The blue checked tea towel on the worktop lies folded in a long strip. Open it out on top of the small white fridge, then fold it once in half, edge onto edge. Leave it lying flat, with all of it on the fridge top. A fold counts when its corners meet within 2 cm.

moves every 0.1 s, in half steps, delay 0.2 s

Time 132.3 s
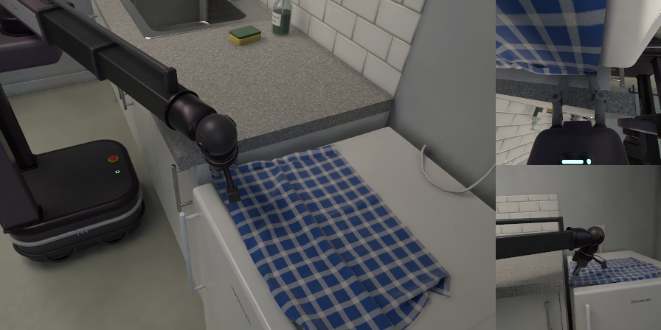C542 R491647412504586550407521471030e471605404

R509500495497510484500
R518496490497518471500
R530490486494526458500
R543486480489530452500
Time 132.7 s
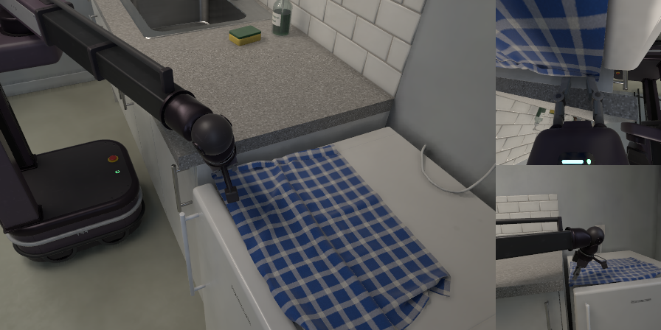C542 R492647411513586549407528475018e469605404

R555480475481530449500
R567482471469526453500
R578486469457522463500
R587490467444518474500
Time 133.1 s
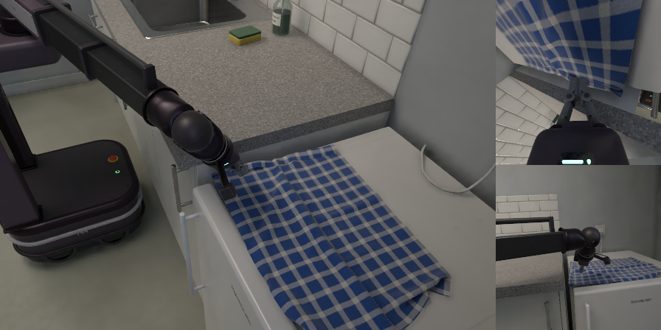C542 R502644406551580533418557489000e460605407

R590488464436514483500
R594484463430510491500
R600478461428508498500
R609474459429504505500
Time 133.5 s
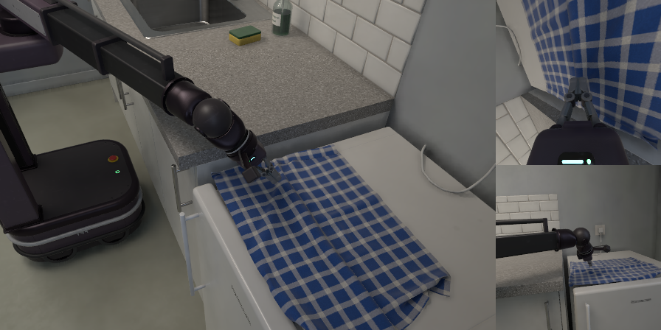C542 R520642399566575495427562473000e467605417

R613474455432500509500
R617476452436496517500
R618478451438490526500
R606480456446488529500
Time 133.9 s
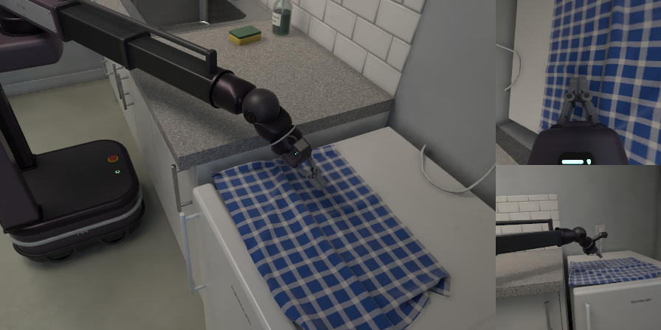C542 R543637390563565458424539447000e489605425

R583486465461490528500
R550492476474494519500
R522496489
hold
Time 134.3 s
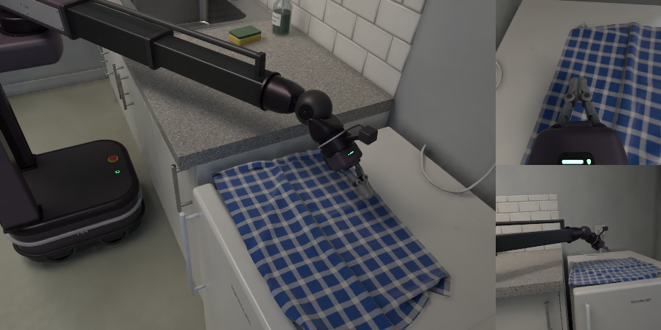C542 R563634381554559441425503434000e513605424

R500498500500500500500
hold
R501504502
R501516502e500514500
R500532500e500532500
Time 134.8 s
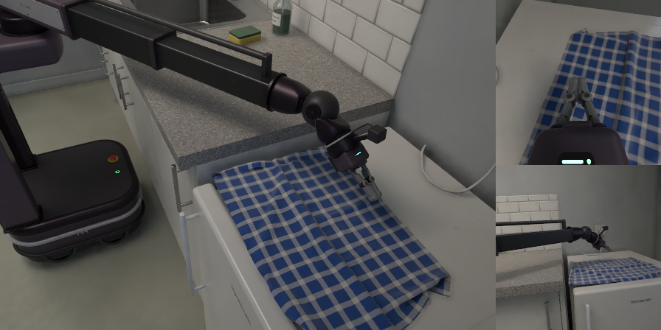C542 R564634381554558439425500434000e517605423

R500548500e502542499
R500556500e503546497
R500558500e503546497
R500554500e502544499
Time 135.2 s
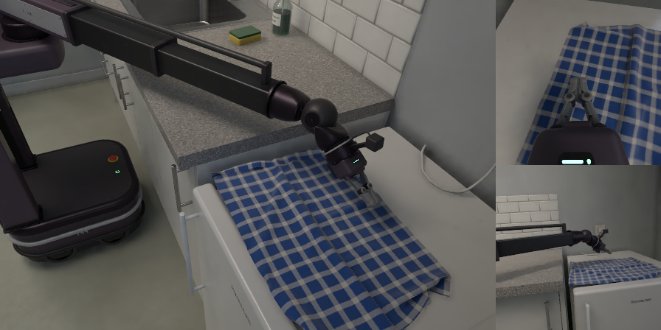C542 R564640381554559440425500434000e517611423

R500550500e500544500
R500538500e497544503
R500520500
hold
